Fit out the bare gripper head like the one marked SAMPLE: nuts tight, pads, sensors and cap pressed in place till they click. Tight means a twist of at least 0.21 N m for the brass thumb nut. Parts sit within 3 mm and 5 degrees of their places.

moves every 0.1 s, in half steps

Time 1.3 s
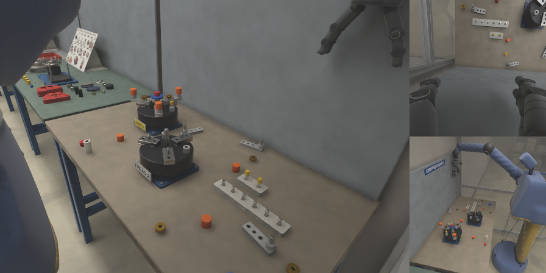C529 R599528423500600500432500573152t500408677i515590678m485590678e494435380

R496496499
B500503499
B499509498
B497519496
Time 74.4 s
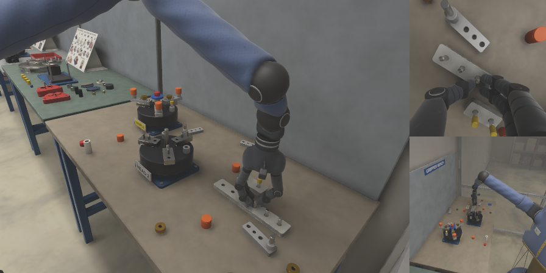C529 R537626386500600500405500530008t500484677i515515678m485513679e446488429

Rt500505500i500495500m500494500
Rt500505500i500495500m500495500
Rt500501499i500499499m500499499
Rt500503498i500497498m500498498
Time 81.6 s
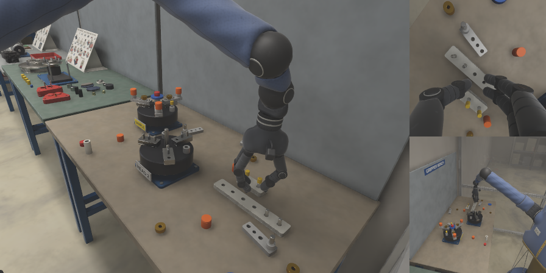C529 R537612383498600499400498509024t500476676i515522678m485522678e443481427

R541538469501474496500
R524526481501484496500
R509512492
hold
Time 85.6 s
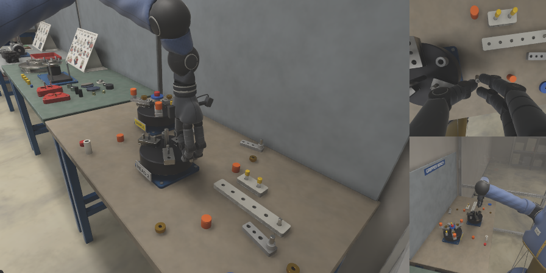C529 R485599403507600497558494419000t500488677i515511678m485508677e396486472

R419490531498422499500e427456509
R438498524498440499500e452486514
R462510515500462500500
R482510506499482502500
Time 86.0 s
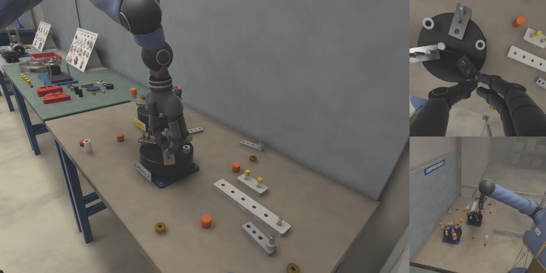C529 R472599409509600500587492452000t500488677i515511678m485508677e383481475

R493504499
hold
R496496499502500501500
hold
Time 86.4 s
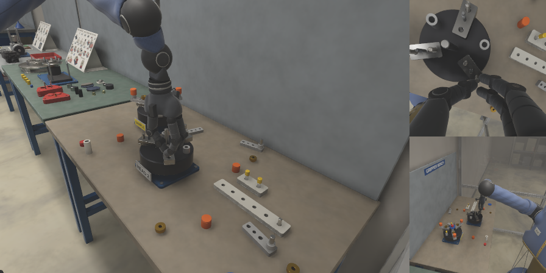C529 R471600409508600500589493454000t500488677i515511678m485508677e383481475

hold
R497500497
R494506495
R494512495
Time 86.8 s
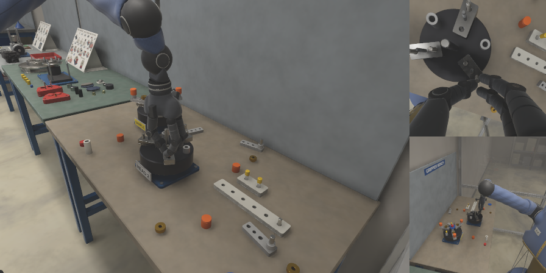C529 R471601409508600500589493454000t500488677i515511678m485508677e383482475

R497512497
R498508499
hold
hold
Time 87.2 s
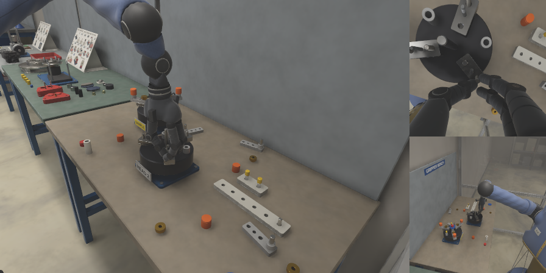C529 R470604408508600500589493454000t500488677i515511678m485508677e384484476

hold
R498502499t500502499i500496499
R498506499t500501500i500499500
R498506499t500499500i500501500m500501500
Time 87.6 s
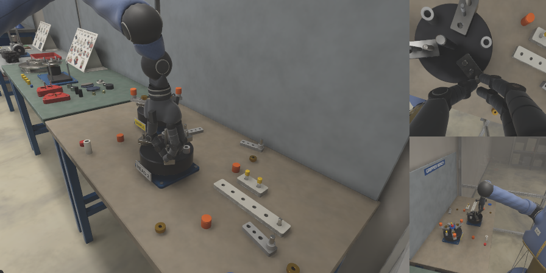C529 R471604408508600500589493454000t500488676i515512679m485508677e385484476

R496504499t500497500i500502500m500503500
R496500499t500495500i500503499m500504500
R498494499t500492500i500505499m500506500
R500478497t500486501i500510499m500511501
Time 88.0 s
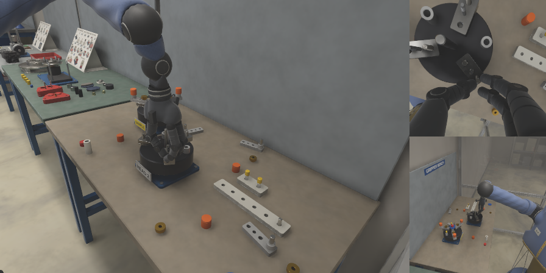C529 R471605408508600500589493454006t500485676i515515678m485511677e385484476

R505464494500502500500t500488501i500508500m500510501
R531456482500506500500t500494500i500505500m500508501
R560462467500510500500t500499500e559478461
R583478455500510503500e587486450
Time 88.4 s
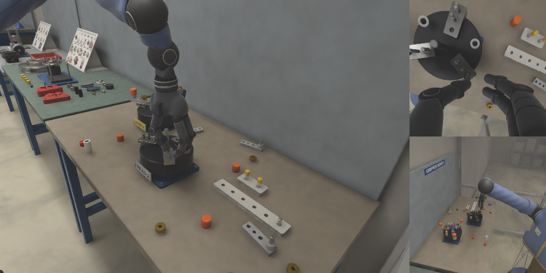C529 R477597405508600500587493450025t500475676i515522678m485521678e390480471

R592494450500512503500t500501500m500501500e599498445
R593506448500512503500e602508444
R592510450500512500500e600514443
R591514451500512500500e597520443
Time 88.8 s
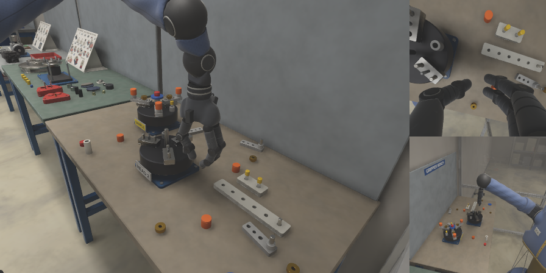C529 R498598394504600499582496443024t500476676i515523678m485522678e410479460

R589518450500512500500e597522438
R591522448500512500500e594524432
R591526451503512500500e590526430
R590528453503512500500e587528427
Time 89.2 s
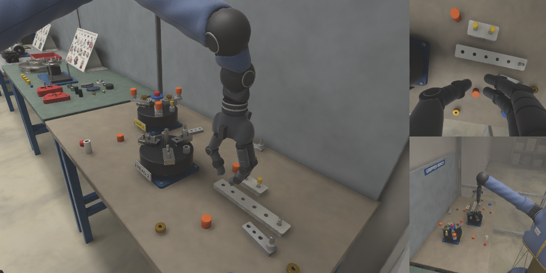C529 R518604384502600499577498436024t500476676i515523678m485522678e429483445

R588528451500512500500e584530425
R587530453500510500500e581534422
R587534453501510498500e578536417
R580536455501510498500
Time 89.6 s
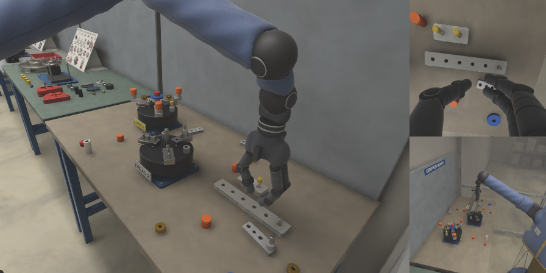C529 R537611374500600499571499430024t500476676i515523678m485522678e446489429

R571534463501508498500
R550528474501506498500
R530522483
R511510493
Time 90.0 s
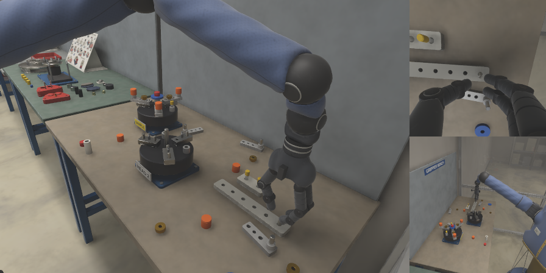C529 R549618368499600500568500427024t500476676i515523678m485522678e456495418

hold
hold
hold
R498512496500502500500t500504500i500496500m500496500
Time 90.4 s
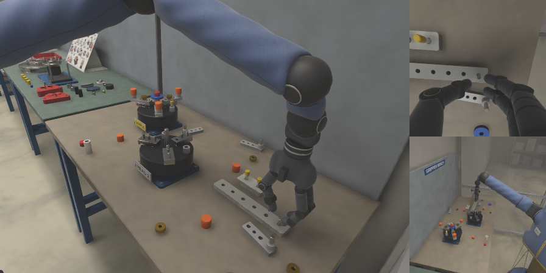C529 R549619367500600500568500427024t500476676i515523678m485522678e456495418

R500526494i500495500m500495500
R499530492t500505500
R498524493t500505500i500495500m500495500
R497516497t500504500i500495500m500495500
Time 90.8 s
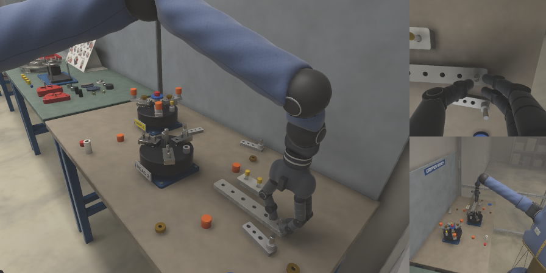C529 R550625366500600500567500426014t500481676i515518678m485517678e458499417

R497510500t500504500i500495500m500495500
Rt500504500i500495500m500495500
Rt500504500i500495500m500495500
Rt500504500i500495500m500495500
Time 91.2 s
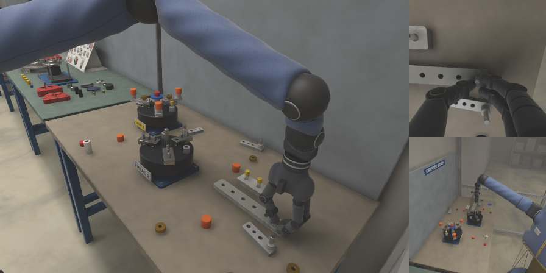C529 R550626366500600500567500426004t500485676i515512678m485512678e458500417

Rt500499500i500499500m500495500
Rt500502499i500498499m500499499
Rt500504498i500496498m500499499
Rt500505498
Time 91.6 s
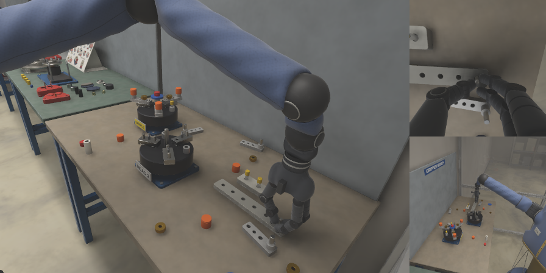C529 R550626366500600500567500426002t500486676i515511678m485508678e458500417

Rt500505498m500499499
R497494497t500503499i500497499
R496480499t500502500m500501500
R490464505m500501501e495484496
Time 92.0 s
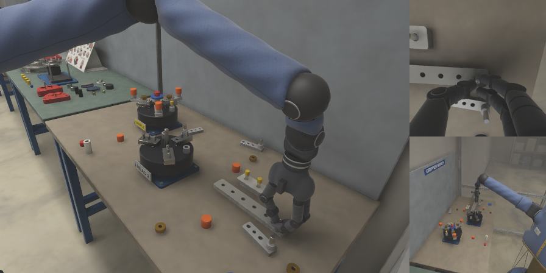C529 R550625366500600500567500426000t500487676i515511678m485507677e458499417

R470454527500502497500e478474523
R444452547500504497500t500502499e457466550
R429452566498506499500
R422454571498506499500
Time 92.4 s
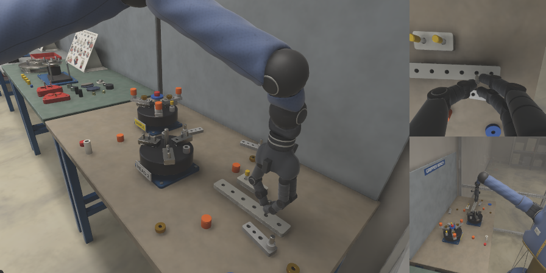C529 R542617373502600500566499425001t500487677i515511678m485509678e447491428

R420460574498504499500
R420462574498504499500t500503499i500496499m500499500e431474570
R418464575499506502500e427472564
R418464575499506502500t500504498i500495498m500498499e426474560
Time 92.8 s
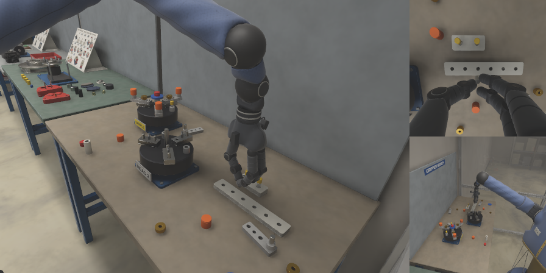C529 R523608391504600499563497422000t500487676i515512678m485508678e430483445

R418466575498506499500e420478561
R417468577498506499500i500494498e416480560
R416470575t500504499e415482554
R417472574500504500500t500503499i500495498e412484552
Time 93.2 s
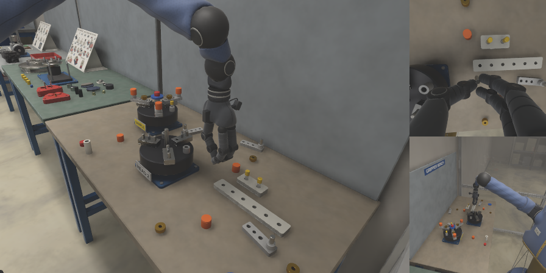C529 R506602407505600498560495420000t500488676i515511678m485507677e410478459

R418474575498506499500t500504499e410488547
R417474577498506499500
R417478577500506500500
R417484577500504500500t500503499
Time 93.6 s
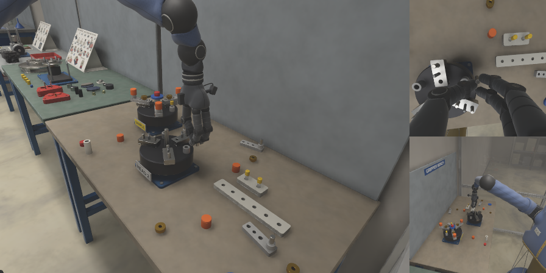C529 R491598422507600497556493418000t500488676i515511678m485507677e387475469

R421494572500504500500i500494498e414500534
R427502564498504499500t500502499i500495498e423504529
R449512546m500501500
R470520527499502502500
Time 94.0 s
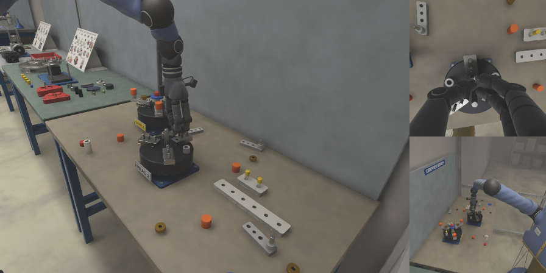C529 R475598437508600496554492416000t500487676i515511678m485507677e369475476

R488516508
hold
hold
R496494499
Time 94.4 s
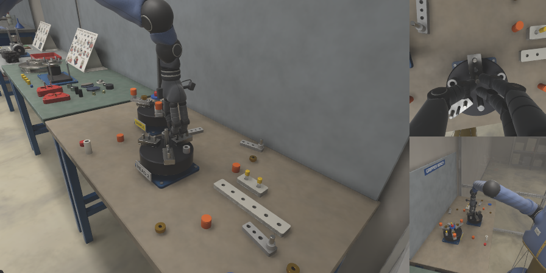C529 R474601439507600496553492416000t500487676i515511678m485508677e369476477

hold
hold
R497502497501500498500
R498508496
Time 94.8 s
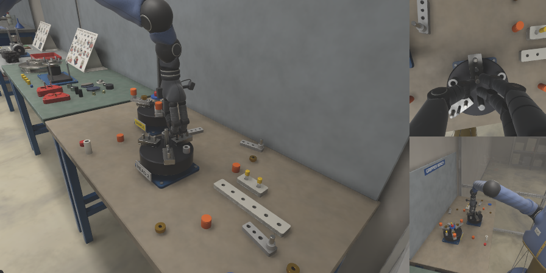C529 R473601439507600496553493416000t500487676i515511678m485508677e369477477

R498512496
R497510497
R496506499
hold
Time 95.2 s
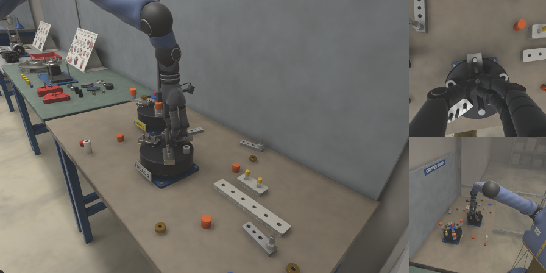C529 R473604438508600496553493416000t500487676i515511678m485508677e369478478

R498496499
hold
hold
hold
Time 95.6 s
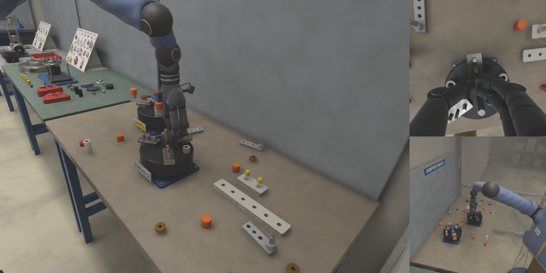C529 R473604438508600496553493416000t500487676i515511678m485508677e370478478

R496502499t500501500i500498499
R496506499t500500501i500499500
R498506499t500498500i500502500m500502500
R498506499t500497500i500503500m500503500
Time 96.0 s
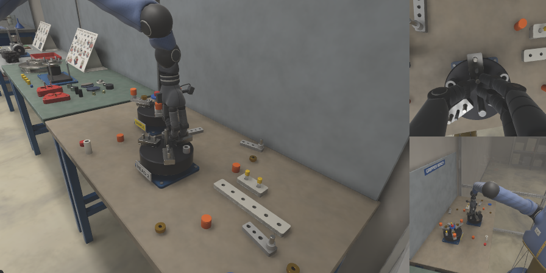C529 R473604438508600496553493416000t500487676i515513679m485508677e370479478

R498502499t500495500i500504499m500505500
R498496499t500490501i500508500m500510501
R504480501500504500500t500479501i500515500m500518501
R513466506500510500500t500470500i500520500m500523501
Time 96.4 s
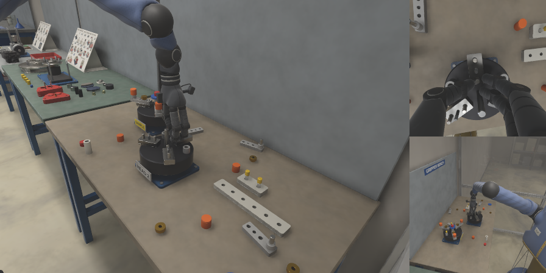C529 R474604439507600496552493415018t500478676i515520678m485517677e370478478

R544464519502522501500t500482500e538480477
R575478535502532501500t500493500m500511500e570486470
R596496544502540501500t500502500m500505500e591496467
R602508549503542503500
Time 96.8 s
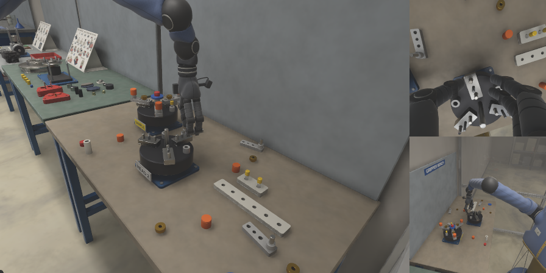C529 R488600445505600495533494406052t500461676i515536678m485535678e381475472

R602514547504544501500
R600516545503544500500
R599520547504544498500
R599524547506544500500e612524445
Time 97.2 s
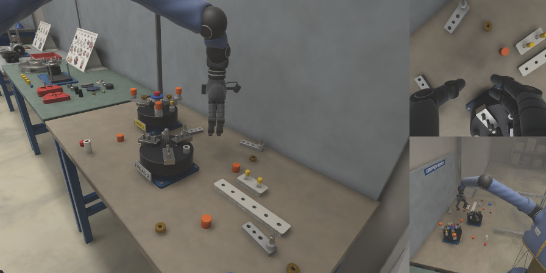C529 R510604455502600495501495400051t500462676i515536678m485536678e402478464

R599528547506544500500e614530439
R600530545504544498500e612540438
R598532546505542497500
R593534545505540497500
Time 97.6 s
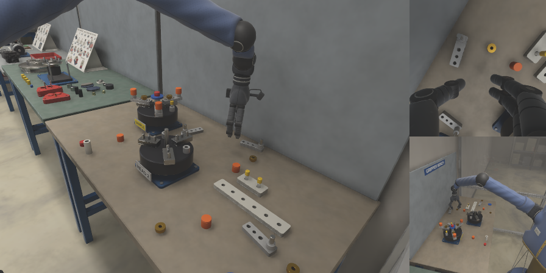C529 R532611466500600497469497405051t500462676i515536678m485536678e425484451

R589536541505536497500
R581536537505532497500
R559532526505524497500
R542522522505518497500
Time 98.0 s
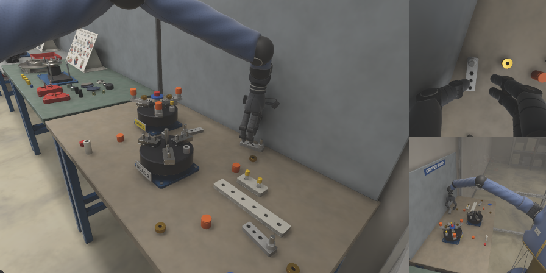C529 R547619471502600501451502413040t500474676i515536678m485536678e439494442

R530516523t500487501
Rt500480501
R500506506500500506500t500484501i500494500m500494500 B500500500
R498506509503502505500t500484501
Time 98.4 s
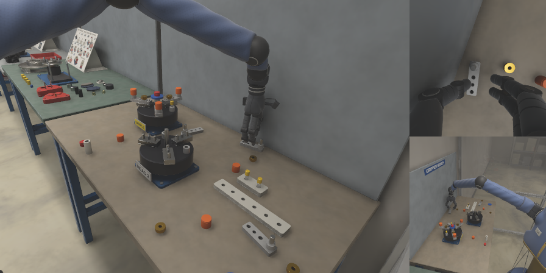C529 R549620470510599504453508412040t500473676i515536678m485535678e435494447

Rt500486501
hold
Rt500489500i500499500
R498496509
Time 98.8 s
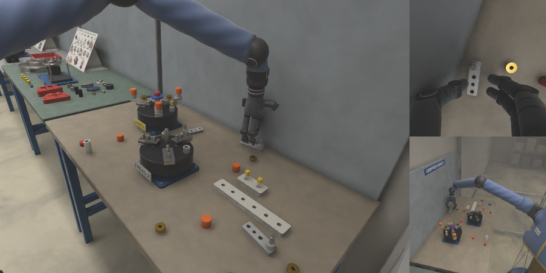C529 R548620471509600505452509413039t500468677i515530678m485530678e435493446

hold
R496496507
R496496507
R494496508
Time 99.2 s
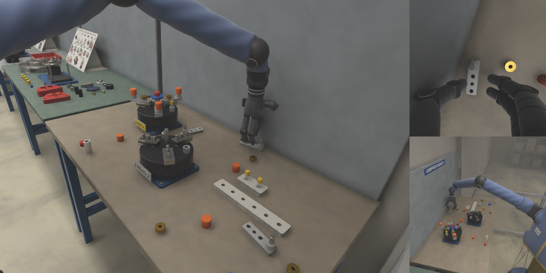C529 R548620470507600505451508413042t500466677i515530678m485530678e436493445

R495496506t500494500
R493496505
Rt500497500
R493496502t500498500
